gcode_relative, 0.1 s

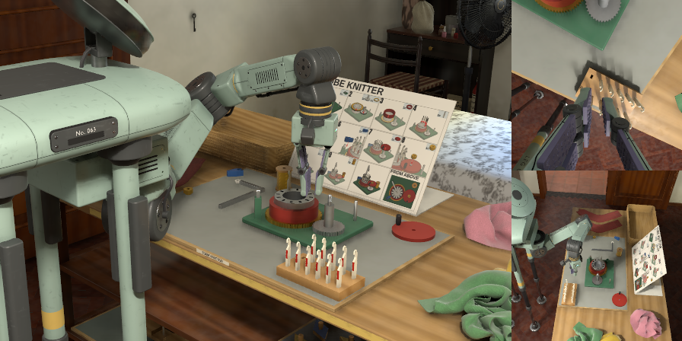R 507 -212 194, 0 0 -100, 47 -88 0, 13. Base. Camera -648 -1124 763, 69 64 -34, 68 -73 1

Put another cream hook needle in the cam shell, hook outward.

G91 G1 X-4.0 Y-4.7 Z-15.9 A-0.1 B0.0 C-8.3 S13.0
